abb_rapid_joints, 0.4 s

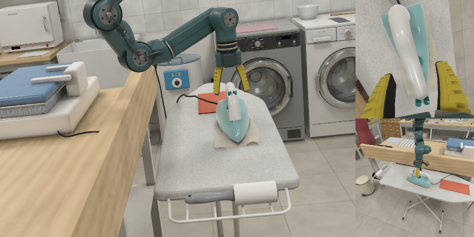R joints -28 -33 51 93 0 -110 119, 278 80 1013, 1 0 -100, 100 -1 1, 73. Torso joints 487. Base. Camera 210 -1580 1454, -7 95 -30, 99 3 -12
MoveAbsJ [-28.2,-33.0,50.9,92.7,0.0,-110.2,118.5], vmax, fine, tool0;
g_MoveTo 73.0;
Set_torso [487.4];
Set_base [0.0,0.0,0.0];

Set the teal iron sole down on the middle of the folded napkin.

MoveAbsJ [-28.2,-42.4,74.2,85.0,0.0,-116.5,118.6], vmax, fine, tool0;
g_MoveTo 72.5;
Set_base [0.2,0.0,0.0];
